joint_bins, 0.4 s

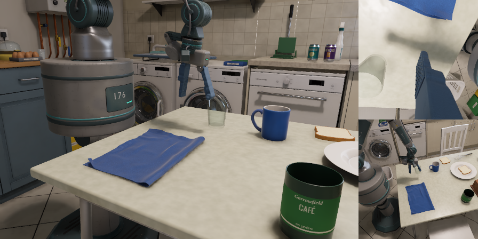R joints -4 33 126 0 29 -86, 416 23 124, -15 -1 -99, -99 0 15, 86. Torso joints 216. Camera 852 -749 294, -49 83 -28, 86 51 1

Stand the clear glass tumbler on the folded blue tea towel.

100 136 102 135 149 150 249 128
